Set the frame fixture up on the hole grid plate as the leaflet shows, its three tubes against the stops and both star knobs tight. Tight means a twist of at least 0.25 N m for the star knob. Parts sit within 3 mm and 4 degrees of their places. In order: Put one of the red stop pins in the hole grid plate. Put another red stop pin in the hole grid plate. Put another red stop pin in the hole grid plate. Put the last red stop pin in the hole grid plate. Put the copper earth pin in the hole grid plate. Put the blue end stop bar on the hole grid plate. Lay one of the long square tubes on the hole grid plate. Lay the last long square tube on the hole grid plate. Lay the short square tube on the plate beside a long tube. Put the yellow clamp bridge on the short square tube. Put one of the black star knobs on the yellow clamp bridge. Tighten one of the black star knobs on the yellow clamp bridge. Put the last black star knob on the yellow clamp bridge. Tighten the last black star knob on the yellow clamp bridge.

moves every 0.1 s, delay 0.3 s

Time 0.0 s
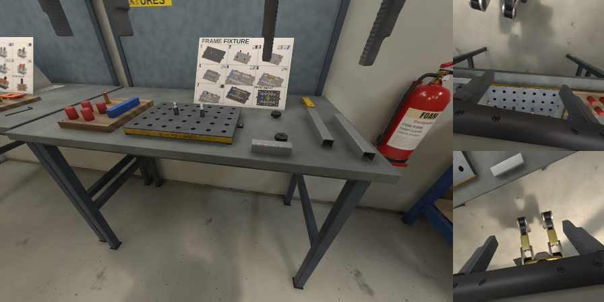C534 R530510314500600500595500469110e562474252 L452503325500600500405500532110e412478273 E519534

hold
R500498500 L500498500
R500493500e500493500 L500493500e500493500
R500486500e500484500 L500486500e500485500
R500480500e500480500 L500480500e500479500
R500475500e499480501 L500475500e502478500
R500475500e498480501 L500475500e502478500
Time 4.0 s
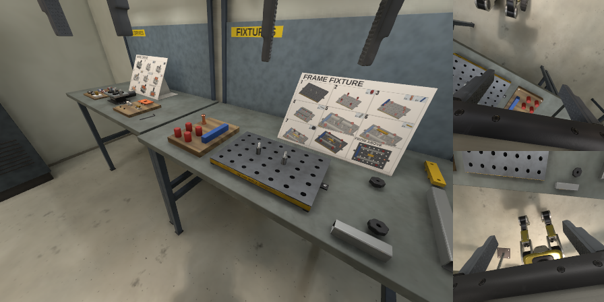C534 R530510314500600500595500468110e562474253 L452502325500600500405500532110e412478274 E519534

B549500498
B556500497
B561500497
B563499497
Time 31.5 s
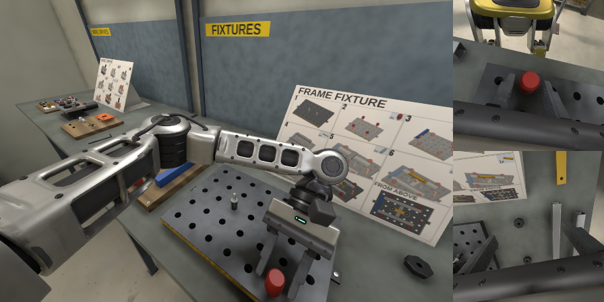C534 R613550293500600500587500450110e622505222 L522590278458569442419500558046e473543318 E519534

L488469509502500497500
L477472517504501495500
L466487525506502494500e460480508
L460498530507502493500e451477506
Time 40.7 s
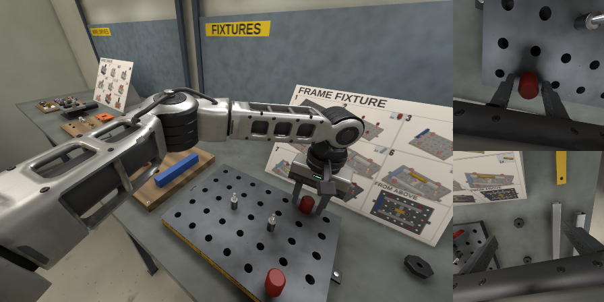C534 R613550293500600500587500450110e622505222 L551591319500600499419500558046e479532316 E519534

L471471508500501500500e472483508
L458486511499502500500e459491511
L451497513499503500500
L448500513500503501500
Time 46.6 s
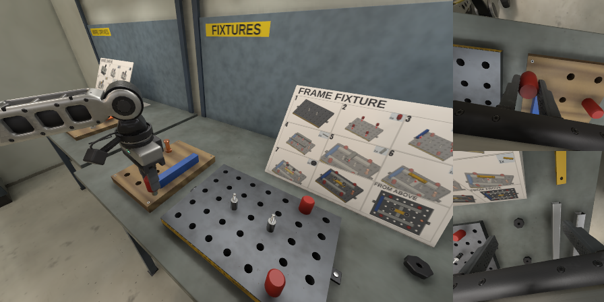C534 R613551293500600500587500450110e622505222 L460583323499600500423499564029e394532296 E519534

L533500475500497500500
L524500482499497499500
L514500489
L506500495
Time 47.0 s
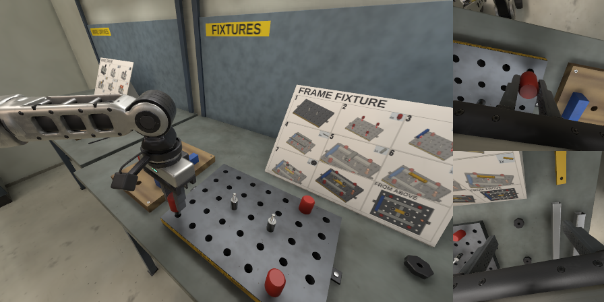C534 R613550293500600500587500450110e622505222 L476583311499600500420499560029e405529307 E519534

hold
hold
L500499501
L501500501
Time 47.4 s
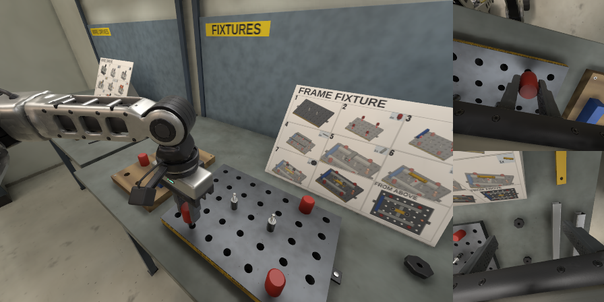C534 R613550293500600500587500450110e622505222 L481583307500600499419500558029e409529309 E519534

L501503500
L500506500
L500507500
L500508500
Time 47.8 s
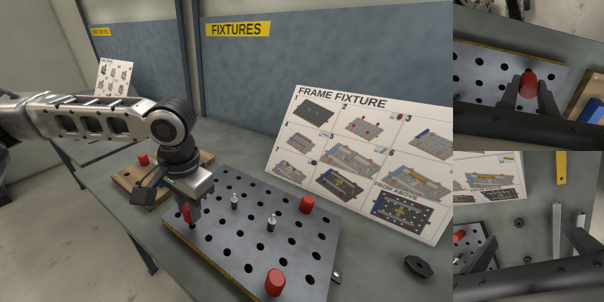C534 R613550293500600500587500450110e622505222 L481584307500600500419500558029e409529309 E519534

L500510500
L500510500
L500509500
L500508500
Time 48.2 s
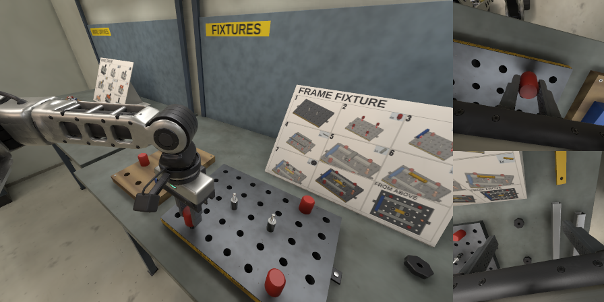C534 R613550293500600500587500450110e622505222 L481588307500600499419500558029e409531309 E519534

L500504500
hold
hold
L500500500500500500517
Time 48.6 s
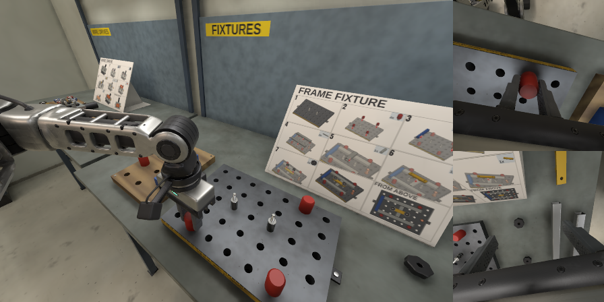C534 R613550293500600500587500450110e622505222 L481591308500600500419500558029e409532309 E519534

hold
hold
hold
L500496500
L500488500
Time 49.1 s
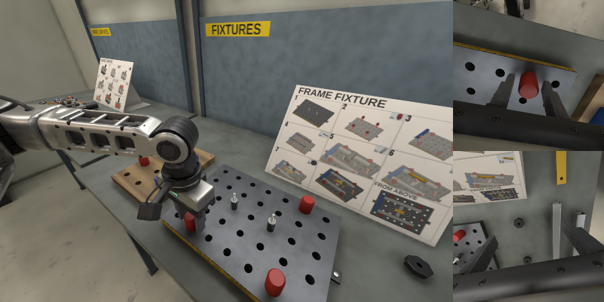C534 R613550293500600500587500450110e622505222 L481591308500600500419500558046e409532309 E519534

L496478504500500500506
L489469512500501500500
L480472523500503500500
L471486533500504500500e477497482
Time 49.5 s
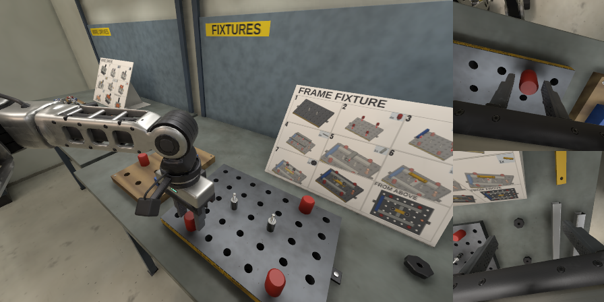C534 R613550293500600500587500450110e622505222 L481586308500600500419500558052e408531309 E519534

L466498539500504501500
L464501541500504501500
L464501541500505500500
L464500541501505500500
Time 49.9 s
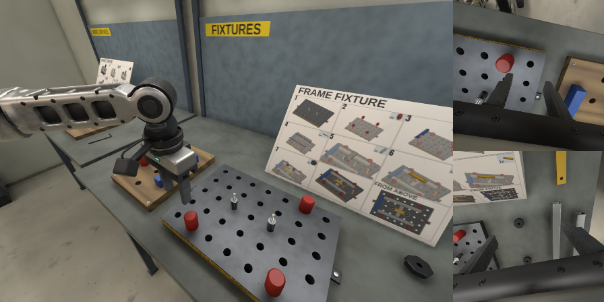C534 R613550293500600500587500450110e622505222 L469579321500600500422500562052e400529302 E519534

L465501541501504501500
L465501541501504501500
L465501542501505500500
L464500542500505500500e503498503
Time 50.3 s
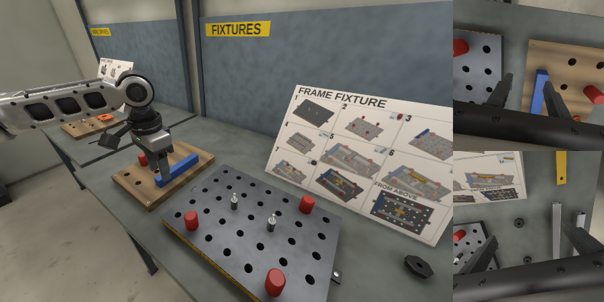C534 R613550293500600500587500450110e622505222 L453579339500600499426500567052e395531297 E519534

L467501539500504501500e506497506
L471501535501504501500e508498508
L477501527
L485500518501502500500
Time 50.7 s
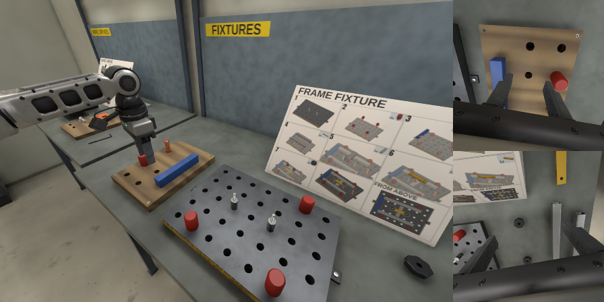C534 R613551293500600500587500450110e622505222 L438579357500600499431501572052e396532298 E519534

L493500510
L498500504
hold
hold
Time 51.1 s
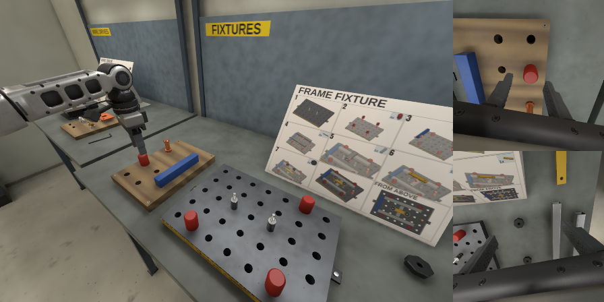C534 R613550293500600500587500450110e622505222 L430579365500600499434501575052e398531301 E519534

L500507501
L500515501
L500522500
L501525500
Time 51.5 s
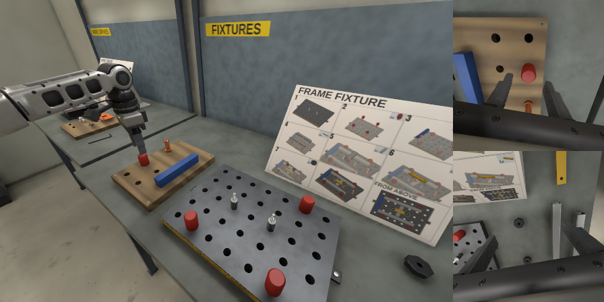C534 R613550293500600500587500450110e622505222 L430580365500600500433500575052e398531301 E519534

L500521500
L500514500
L500507500
hold
